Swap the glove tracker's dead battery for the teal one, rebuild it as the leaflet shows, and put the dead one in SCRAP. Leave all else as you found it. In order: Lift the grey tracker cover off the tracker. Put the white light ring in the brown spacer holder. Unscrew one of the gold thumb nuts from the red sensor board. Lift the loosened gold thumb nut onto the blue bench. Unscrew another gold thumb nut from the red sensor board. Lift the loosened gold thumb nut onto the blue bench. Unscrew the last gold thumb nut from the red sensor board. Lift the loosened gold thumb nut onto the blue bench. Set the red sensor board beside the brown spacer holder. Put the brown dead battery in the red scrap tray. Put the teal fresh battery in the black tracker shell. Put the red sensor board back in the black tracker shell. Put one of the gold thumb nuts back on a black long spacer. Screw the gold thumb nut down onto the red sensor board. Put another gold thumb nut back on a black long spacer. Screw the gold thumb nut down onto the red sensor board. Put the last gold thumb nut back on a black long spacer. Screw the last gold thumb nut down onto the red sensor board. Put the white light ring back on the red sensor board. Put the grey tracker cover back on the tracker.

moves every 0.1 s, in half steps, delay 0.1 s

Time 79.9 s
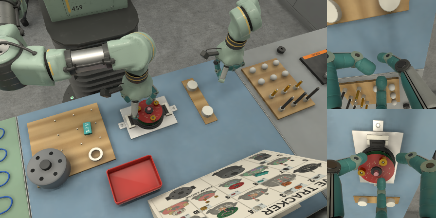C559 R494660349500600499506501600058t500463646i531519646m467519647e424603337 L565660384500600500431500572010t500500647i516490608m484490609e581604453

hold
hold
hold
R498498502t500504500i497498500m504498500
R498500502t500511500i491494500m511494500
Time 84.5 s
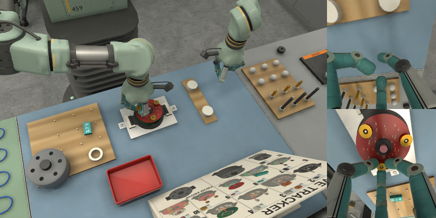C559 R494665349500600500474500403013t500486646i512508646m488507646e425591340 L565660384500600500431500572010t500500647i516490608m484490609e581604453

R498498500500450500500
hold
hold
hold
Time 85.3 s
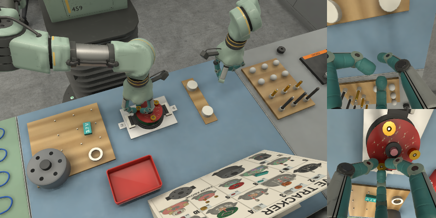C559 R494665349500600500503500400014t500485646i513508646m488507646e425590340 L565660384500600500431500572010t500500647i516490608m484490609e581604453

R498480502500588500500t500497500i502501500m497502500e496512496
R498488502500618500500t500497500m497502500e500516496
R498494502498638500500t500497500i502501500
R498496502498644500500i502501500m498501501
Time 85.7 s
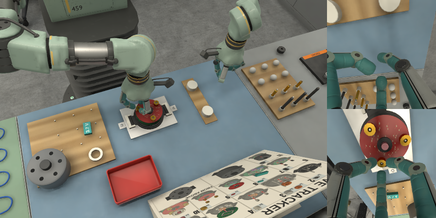C559 R494662349500600500442500419020t500481646i515509646m485509646e425592340 L565660384500600500431500572010t500500647i516490608m484490609e581604453

R498496502498646500500m498501501
R496496502500646498500
R496496502500646498500
R498496502500646500500
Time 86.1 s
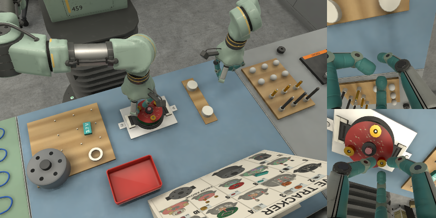C559 R494662349500600500400500493023t500480646i517510646m483510647e424594339 L565660384500600500431500572010t500500647i516490608m484490609e581604453

R498498502500646500500
R498498502500646500500e504532496
R498498502500646500500
R498498502500646500500
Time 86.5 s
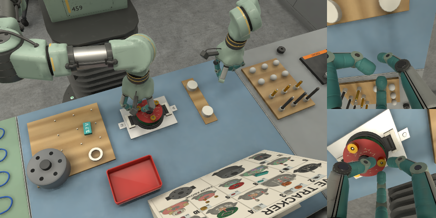C559 R494661349500600500424500565023t500480646i517510646m483510647e424597338 L565660384500600500431500572010t500500647i516490608m484490609e581604453

R498496500500646500500
R498498502500646500500
R496498502500646500500
R498500502500646500500
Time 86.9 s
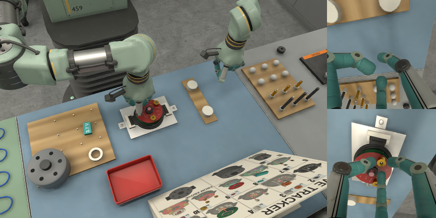C559 R494662349500600500512500599023t500480646i517510646m483510647e424604337 L565660384500600500431500572010t500500647i516490608m484490609e581604453

R498506502500646500500e506546499
R498512502500646500500
R498514502500646500500
R496516502500638500500
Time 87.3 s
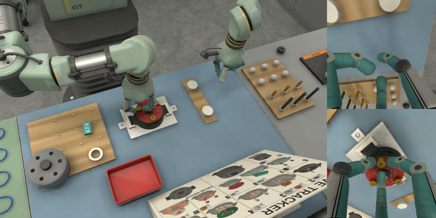C559 R494663349500600500578500562023t500480646i517510646m483510647e425609337 L565660384500600500431500572010t500500647i516490608m484490609e581603453

R498510502500598500500
hold
R498498500498516500500
hold
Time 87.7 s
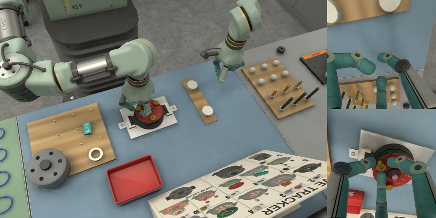C559 R494665349500600500599500513023t500480646i517510646m483510647e425616338 L565660384500600500431500572010t500500647i516490608m484490609e582603453

hold
R496496502500496500500t500504500i497498500m504498500
R496498502500490500500i496498500
R498498502500474500500t500504500i496498500m504498500
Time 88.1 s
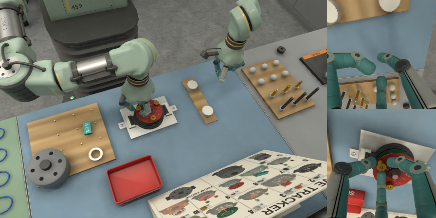C559 R494665349500600500599500514020t500482646i516509646m484509647e425615338 L565660384500600500431500572010t500500647i516490608m484490609e582603453

R498498502500452500500t500502499i497498498m504498498
R498496502500418500500t500505498i494496497m507496496
R496496500500388500500t500504498i496497497
R496496500500366500500t500504498i495496498
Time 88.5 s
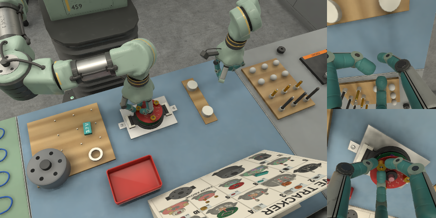C559 R494665349500600500584500554014t500485646i513508646m487507646e425612337 L565660384500600500431500572010t500500647i516490608m484490609e582603453

R496496500500358500500t500505498i494496497m507497497
R498496502500356500500t500506497i493495496m508497496
R498496502500358500500i493494495m509498496
R498496500500358500500t500506497i492493495m510497495
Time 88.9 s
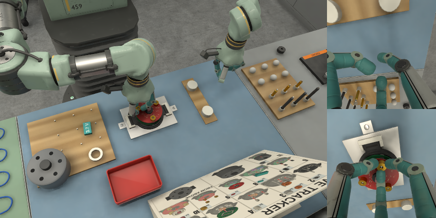C559 R494665349500600500514500599013t500485646i512508645m487506646e424605337 L565660384500600500431500572010t500500647i516490608m484490609e582603453

R498496500500356500500e502478502
R498496500500356500500
R498496500500356500500i493492495
R498496500500356500500
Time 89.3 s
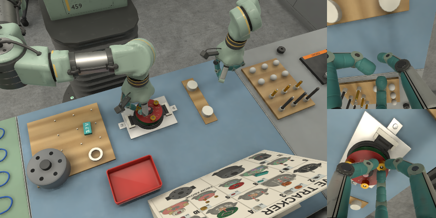C559 R494665349500600500434500575013t500486645i512508645m488507646e424601338 L565660384500600500431500572010t500500647i516490608m484490609e582603453

R498496500500356500500
R498496500500356500500
R498498500500358500500
R498498500500358500500
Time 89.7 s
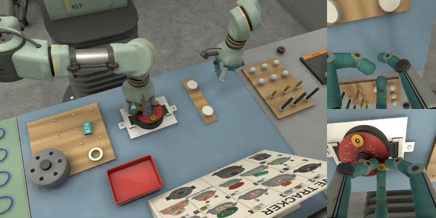C559 R494665349500600500400500498013t500485645i512508645m488507645e425596338 L565660384500600500431500572010t500500647i516490608m484490609e582603453

R498498500500356500500
R498496500500356500500
R500496502500356500500
R500496502500356500500
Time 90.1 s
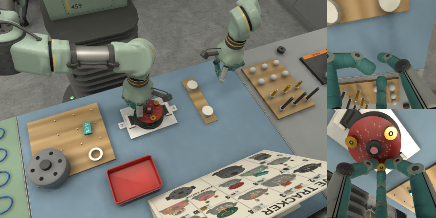C559 R494665349499600500429499430013t500485645i512508645m487507646e425592339 L565660384500600500431500572010t500500647i516490608m484490609e582603453

R500496502500356500500i493493496m509498496e504492504
R498498502502356500500
R498498502502356500500
R498496502500356500500
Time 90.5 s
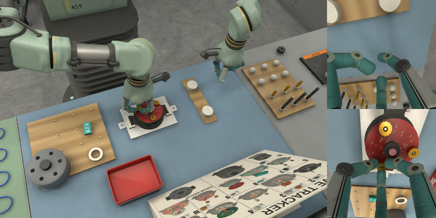C559 R494665349499600500508500400013t500485645i512508645m488507645e426590340 L565660384500600500431500572010t500500647i516490608m484490609e582603453

R498496502500364498500
R498496504500404500500
hold
R498498502500484500500
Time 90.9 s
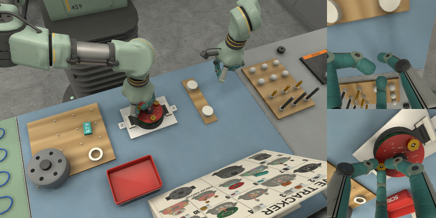C559 R494665349500600500573500431013t500485645i513507645m488507645e426588341 L565660384500600500431500572010t500500647i516490608m484490609e582603453

R498498502
hold
R498496502t500505498i494494497m506498498
R498492502500502500500t500502499i498498499m502499499
R498486502500508500500t500499500i501500500m499500500
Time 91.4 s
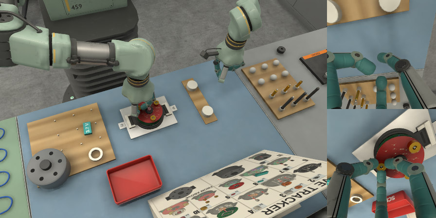C559 R494665349500600500574500432014t500485646i513508646m487507646e426588341 L565660384500600500431500572010t500500647i516490608m484490609e582603453

R498482502500528500500t500498500i502501500m498501500
R496478502500552500500t500498500
R496482500500588500500m498501500
R496488500500616500500t500498500i502501500m498502500
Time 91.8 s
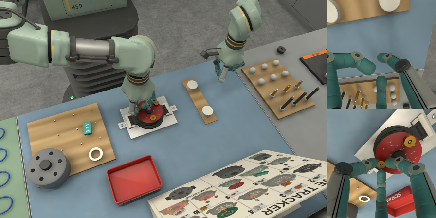C559 R494662349500600500552500415018t500483646i515508646m486508646e426586341 L565660384500600500431500572010t500500647i516490608m484490609e582603453

R498494500500634500500i502501501m498502501
R498496502500640500500t500498501m498501501
R498498502500642500500i502501501e499522494
R496498502498642500500
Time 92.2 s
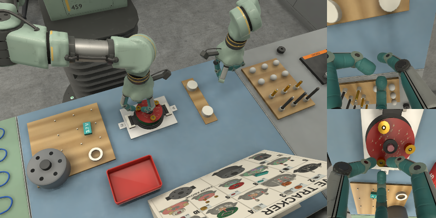C559 R494661349500600500484500401022t500481646i516509647m484509647e425587341 L565660384500600500431500572010t500500647i516490608m484490609e582603453

R496498502498642500500
R496498502498642500500m499501500
R498496502500644498500
R498498500500644498500
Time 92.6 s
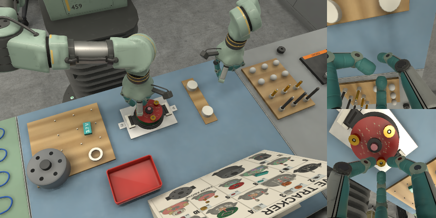C559 R494661349500600500410500457024t500480647i517510647m483510647e425591339 L565660384500600500431500572010t500500647i516490608m484490609e582603453

R498498502500644500500
R498498502500642500500
R498496502500642500500e504528496
R498498502500642500500
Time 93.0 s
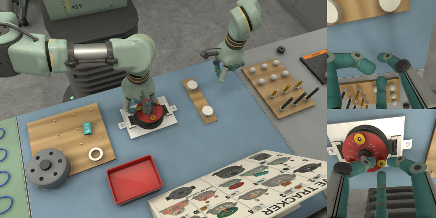C559 R494661349500600500409500541024t500480647i517510647m483510647e424594339 L565660384500600500431500572010t500500647i516490608m484490609e582603453

R496498502500642500500
R496498502500642500500
R498498502500642500500
R498498502500644500500
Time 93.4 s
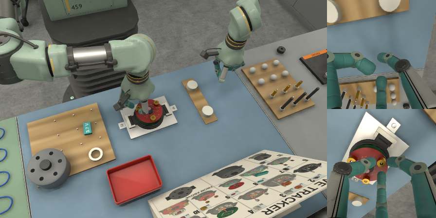C559 R494661349500600500472500596024t500480647i517510647m483510647e424599338 L565660384500600500431500572010t500500647i516490608m484490609e582603453

R498500500500644500500
R498500500500642500500e504536498
R498506502500642500500
R498512502500642500500
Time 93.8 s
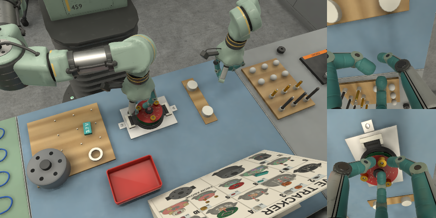C559 R494662349500600500554500584024t500480647i517510647m483510647e424605337 L565660384500600500431500572010t500500647i516490608m484490609e582603453

R498516502500642500500
R496514502500634500500
R496508502500596500500
hold
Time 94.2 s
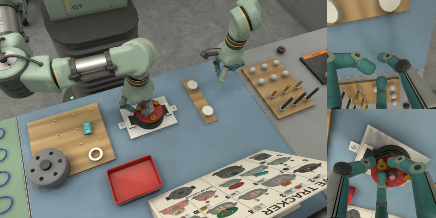C559 R494665349500600500598500521024t500480647i517510647m483510647e424612337 L565660384500600500431500572010t500500647i516490608m484490609e582603453

hold
R498498502
hold
Rt500505500i496498500m504498500
R498498500500496500500i495497500m505497500
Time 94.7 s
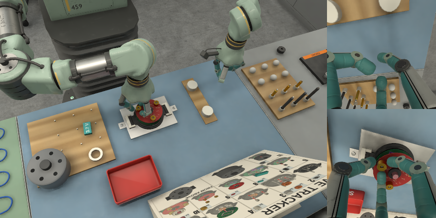C559 R494665349500600500599500514023t500481647i517510647m483510647e424612337 L565660384500600500431500572010t500500647i516490608m484490609e582603453

R496498500500490500500t500501499i499499499m501499499
R496496500500474500500t500504498i494497497m506496497
R496496502500454500500t500506497i491495496m508495496
R498496502500418500500t500506498i493496497m506496497e500484500
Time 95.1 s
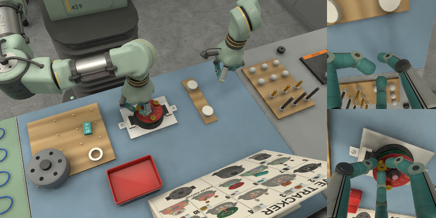C559 R494665349500600500596500528014t500485646i513508646m487507646e424611337 L565660384500600500431500572010t500500647i516490608m484490609e582603453

R498496500500388500500t500503499i495497498m505498498
R498496500500366500500t500504498i495496497m506498497
R498496500500358500500t500505498i494494497m508498497
R498498500500356500500t500506498i493493496
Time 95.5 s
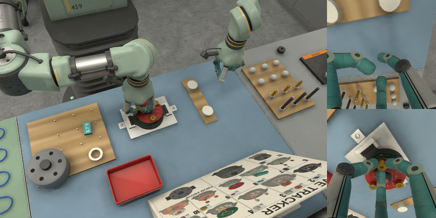C559 R494665349500600500553500585014t500485646i513509646m487506646e424606337 L565660384500600500431500572010t500500647i516490608m484490609e582603453

R498498500500356498500i491493495m510497496
R500498500500356498500t500507497i490492494m511496495
R500498500500356500500
R500496500500356500500
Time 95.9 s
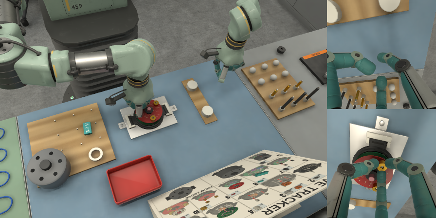C559 R494665349500600500469500595013t500486646i513508646m488507646e424601338 L565660384500600500431500572010t500500647i516490608m484490609e582603453

R500496500500356500500m510495495e506482505
R498498500500356498500
R498498502500356498500
R498498502500356500500
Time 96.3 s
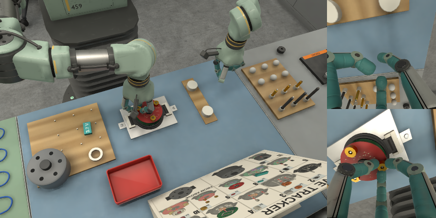C559 R494665349500600500407500538013t500486646i513508646m487507646e425597338 L565660384500600500431500572010t500500647i516490608m484490609e582603453

R500498502498356500500
R500498502500354500500
R498496502500354498500
R498498502500356500500
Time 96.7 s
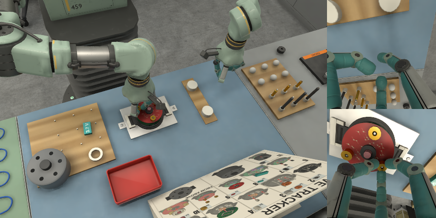C559 R494665349500600500412500453013t500486646i512508646m487507646e426593339 L565660384500600500431500572010t500500647i516490608m484490609e582603453

R498498502500356500500
R498498502500356500500
R498498502500356500500
R498498502500356500500
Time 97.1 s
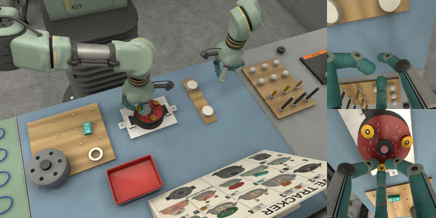C559 R494665349500600500479500402013t500486646i512508646m487507646e426589340 L565660384500600500431500572010t500500647i516490608m484490609e582603453

R496498502500354500500i492492495m512496494
R496498502500354500500
R496498502502364500500
R498498502500404500500
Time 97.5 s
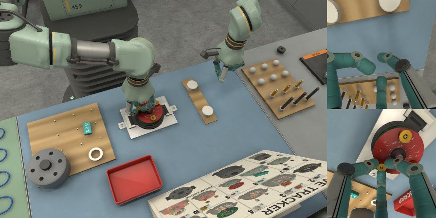C559 R494665349500600500560500420013t500486646i512508646m488507646e426587341 L565660384500600500431500572010t500500647i516490608m484490609e582603453

R498498502500450500500
hold
hold
hold
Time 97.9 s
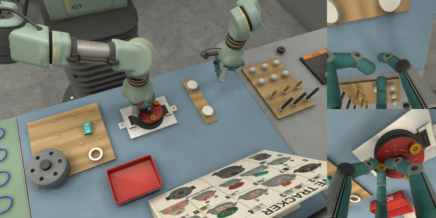C559 R494665349500600500576500435013t500486646i512507646m488507646e426586341 L565660384500600500431500572010t500500647i516490608m484490609e582603453

R498492502500502500500t500505497i494494496m508497496
R498488502500508500500t500502499i498498499m503499499
R498482500500528500500t500499500i501500500m499500500
R498478500500552500500t500498500i501501500m498501500
R498480500500588498500t500497500i502501500m497502500e498504498
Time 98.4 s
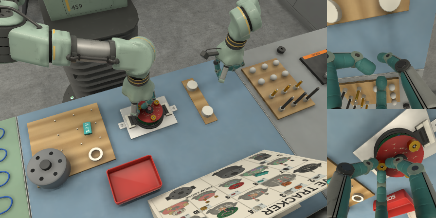C559 R494663349500600500566500425015t500484646i514508646m487508646e426585341 L565660384500600500431500572010t500500647i516490608m484490609e582603453

R498486500500616498500t500497500i502502500e498512496
R496494500500634500500t500497500i503502500e499520494
R498496502500640500500m498501500
R498498502500644500500
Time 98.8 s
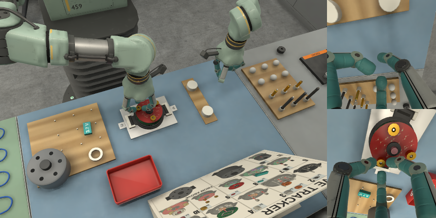C559 R494661349500600500498500400022t500481646i516510646m484510646e425587341 L565660384500600500431500572010t500500647i516490608m484490609e582603453

R498496502500644500500
R496496502500644500500t500499501m499500501
R496498502500644500500
R498498502498644500500
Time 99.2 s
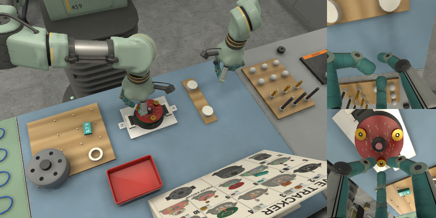C559 R494661349500600500430500429024t500480646i517510646m483510646e425589340 L565660384500600500431500572010t500500647i516490608m484490609e582603453

R498498500498644500500
R498496500500642500500
R498498502500642498500
R498498502500644498500
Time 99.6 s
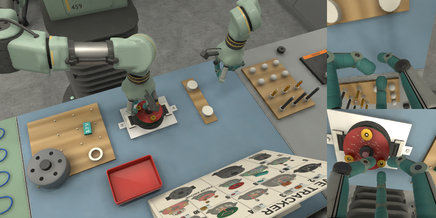C559 R494661349500600500402500518024t500480647i517510646m482510647e425592339 L565660384500600500431500572010t500500647i516490608m484490609e582603453

R496498502500644500500
R496496502500644500500e504526496
R498498502500644500500
R498496502500644500500
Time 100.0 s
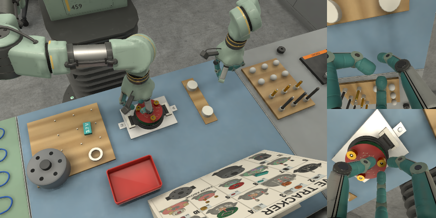C559 R494661349500600500450500587024t500480647i517510646m482510647e424596338 L565660384500600500431500572010t500500647i516490608m484490609e582603453

R498498502500644500500
R498498502500644500500
R498500502500642500500e506534499
R498506502500642500500
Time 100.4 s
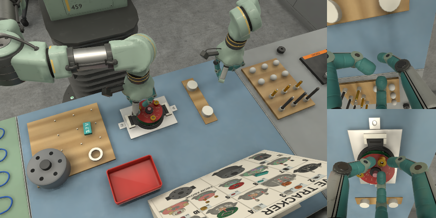C559 R494661349500600500524500597024t500480647i517510646m482510647e424599338 L565660384500600500431500572010t500500647i516490608m484490609e582603453

R498512500500642500500
R498514500500644500500
R498514502500636500500
R496510502500596500500
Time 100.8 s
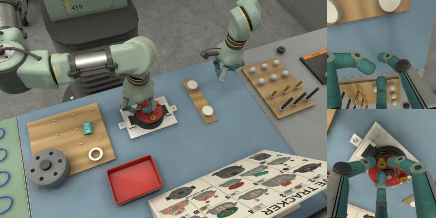C559 R494663349500600500589500545024t500480647i517510646m482510647e424606337 L565660384500600500431500572010t500500647i516490608m484490609e581604453

R496504502500550500500
hold
hold
hold
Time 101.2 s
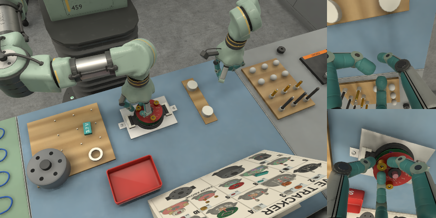C559 R494665349500600500599500515024t500480647i517510646m482510647e424610337 L565660384500600500431500572010t500500647i516490608m484490609e582604453

R498498502500494500500t500505500i497498501m505498500
R498498502500488500500t500506500m505497500
R498496502500474500500i496497500
R496496502500454500500t500504499i495497498m505497498
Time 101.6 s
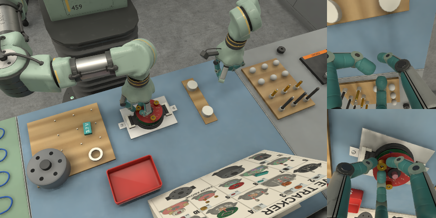C559 R494665349500600500598500519017t500484647i515509647m486508647e425609337 L565660384500600500431500572010t500500647i516490608m484490609e582604453

R496496502500418500500t500507496i491495495m508495495
R498498500500386498500t500505498i494496497m506497497
R498496500500366498500t500503499i496497498m505499498
R498496502500358500500t500503498i495496497m506498497e502476502
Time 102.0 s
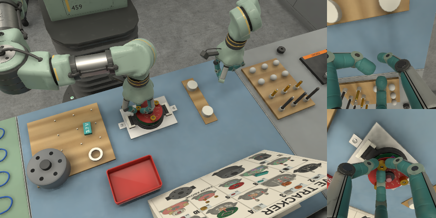C559 R494665349500600500569500572014t500486647i513508647m487506646e424605337 L565660384500600500431500572010t500500647i516490608m484490609e582604453

R498496502498356500500t500505498i494496497m507498497
R498498502500354500500
R498498500500354500500t500506497i493495496m509496496
R498496500500354500500
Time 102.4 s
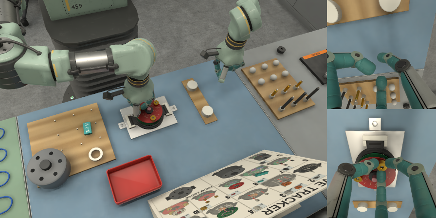C559 R494665349500600500489500599013t500486646i513508646m487507646e424600338 L565660384500600500431500572010t500500647i516490608m484490609e582603453

R498496502500356500500t500505498m508497496
R498496502500356500500t500504498
R498496502500356500500t500505498i492494496m510496495
R498496500500354500500
